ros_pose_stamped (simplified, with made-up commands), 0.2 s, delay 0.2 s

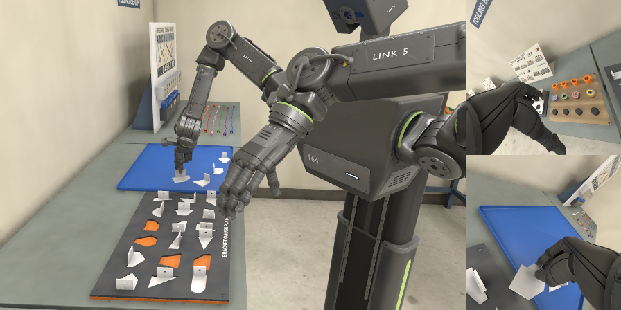R 258 -537 86, 3 3 -100, -28 -96 -3, 0, tips 12 32 104, 20 43 105, 5 44 104, -8 35 47, -18 35 43. L 459 116 324, 0 0 -100, -100 0 0, 81, tips 13 10 103, 18 -89 104, 3 -90 105, -11 -90 102, -24 -88 86. Base. Camera 756 485 571, -54 -77 -35, -82 56 4
right_pose: {position: {x: 0.2580, y: -0.5366, z: 0.0859}, orientation: {x: -0.990, y: 0.141, z: -0.013, w: 0.015}}
right_gripper: {position: 0.0000}
right_thumb: {thumb_x: 0.0123, thumb_y: 0.0322, thumb_z: 0.1037}
right_index: {index_x: 0.0200, index_y: 0.0428, index_z: 0.1051}
right_middle: {middle_x: 0.0049, middle_y: 0.0441, middle_z: 0.1045}
right_ring: {ring_x: -0.0081, ring_y: 0.0351, ring_z: 0.0469}
right_little: {little_x: -0.0184, little_y: 0.0350, little_z: 0.0428}
left_pose: {position: {x: 0.4594, y: 0.1159, z: 0.3240}, orientation: {x: 0.708, y: -0.706, z: -0.001, w: 0.001}}
left_gripper: {position: 0.0806}
left_thumb: {thumb_x: 0.0126, thumb_y: 0.0103, thumb_z: 0.1033}
left_index: {index_x: 0.0177, index_y: -0.0890, index_z: 0.1043}
left_middle: {middle_x: 0.0033, middle_y: -0.0895, middle_z: 0.1052}
left_ring: {ring_x: -0.0105, ring_y: -0.0901, ring_z: 0.1021}
left_little: {little_x: -0.0237, little_y: -0.0879, little_z: 0.0857}
base: {forward: 0.0000, left: 0.0000, turn_left: 0.000}

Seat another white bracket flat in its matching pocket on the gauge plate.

right_pose: {position: {x: 0.3138, y: -0.4905, z: 0.0860}, orientation: {x: -0.999, y: -0.042, z: -0.016, w: 0.024}}
right_thumb: {thumb_x: 0.0140, thumb_y: 0.0435, thumb_z: 0.0996}
right_index: {index_x: 0.0182, index_y: 0.0365, index_z: 0.1025}
right_middle: {middle_x: 0.0046, middle_y: 0.0392, middle_z: 0.1020}
right_ring: {ring_x: -0.0091, ring_y: 0.0361, ring_z: 0.0469}
right_little: {little_x: -0.0181, little_y: 0.0351, little_z: 0.0428}
left_pose: {position: {x: 0.4594, y: 0.1159, z: 0.3241}, orientation: {x: 0.708, y: -0.706, z: 0.000, w: 0.001}}
base: {forward: 0.0000, left: 0.0001, turn_left: 0.000}
